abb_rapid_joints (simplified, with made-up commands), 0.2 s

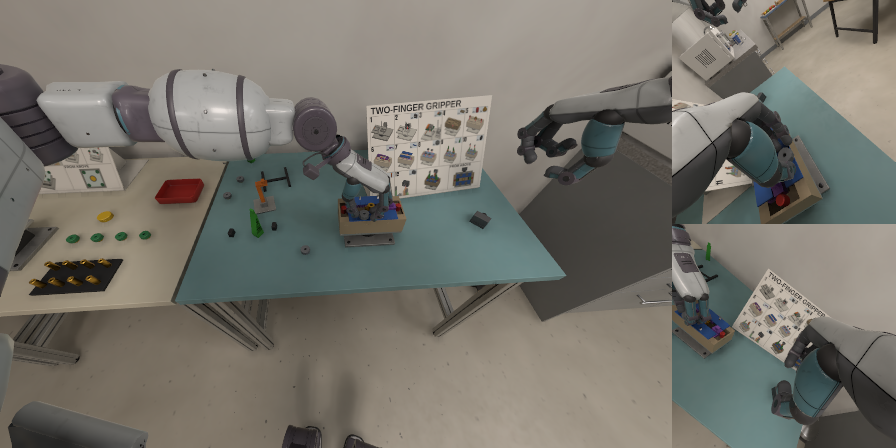R joints 123 77 -84 125 84 -67 25, 614 -298 300, 0 0 -100, 90 43 0, 13, tips 24 34 133, 26 82 135, 9 54 93. L joints 116 46 -99 116 97 -45 -16, 604 13 130, -1 -2 -100, -16 99 -2, 27, tips 22 -34 153, 34 -82 155, 9 -82 154. Torso joints 459. Base. Head 11 51. Camera 202 14 561, 62 12 -77, 18 -98 0
T_ROB_R: MoveAbsJ [123.5,77.0,-83.8,125.1,84.2,-66.6,25.4], v10, fine, tool0;
T_ROB_R: g_MoveTo 13.4;
T_ROB_R: Set_thumb [24.2,34.2,132.8];
T_ROB_R: Set_index [25.7,81.8,135.1];
T_ROB_R: Set_middle [8.9,54.4,92.7];
T_ROB_L: MoveAbsJ [116.5,46.2,-99.3,115.8,97.3,-45.2,-15.7], v10, fine, tool0;
T_ROB_L: g_MoveTo 27.2;
T_ROB_L: Set_thumb [21.6,-34.1,153.2];
T_ROB_L: Set_index [34.0,-81.9,154.5];
T_ROB_L: Set_middle [9.0,-81.7,154.1];
Set_torso [458.5];
Set_base [0.0,0.0,0.0];
Set_head [10.6,50.7];

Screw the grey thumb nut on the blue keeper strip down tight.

T_ROB_R: g_MoveTo 13.9;
T_ROB_R: Set_thumb [24.3,34.2,132.8];
T_ROB_R: Set_index [25.2,82.4,135.5];
T_ROB_R: Set_middle [8.9,54.4,92.8];
T_ROB_L: MoveAbsJ [116.4,46.2,-99.3,115.9,97.3,-45.1,-15.8], v10, fine, tool0;
T_ROB_L: g_MoveTo 26.1;
T_ROB_L: Set_thumb [21.4,-36.2,153.2];
T_ROB_L: Set_index [34.0,-79.9,154.5];
T_ROB_L: Set_middle [9.1,-80.2,154.0];
